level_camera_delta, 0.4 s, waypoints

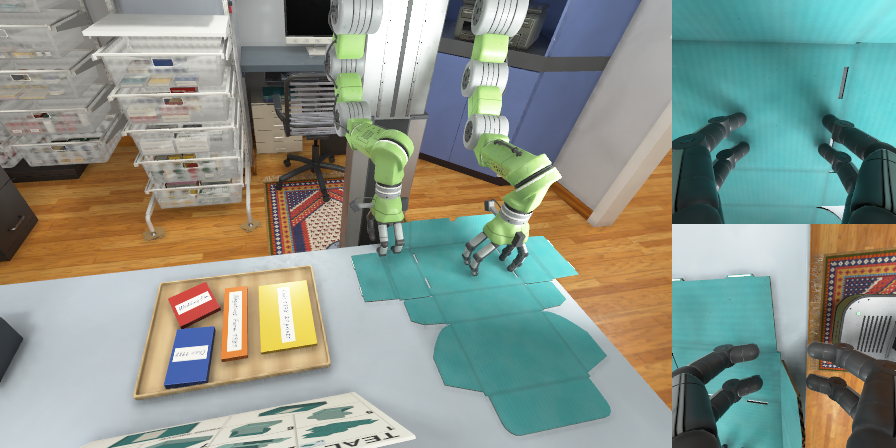R 149 607 620, 4 98 -17, -18 18 97, 45, tips 18 -31 131, 18 30 131, -18 30 131, -18 -30 131. L 409 602 566, 0 100 -2, 98 1 18, 80, tips 18 48 146, 18 -48 146, -18 -47 146, -18 48 146. Base. Camera 1500, 3 65 76, 100 -5 0

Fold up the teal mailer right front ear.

R509494471500500500499i500499500m500500500r500500500 L500516503501500500500t500499501i500501502m500499500r500499501 B500500500
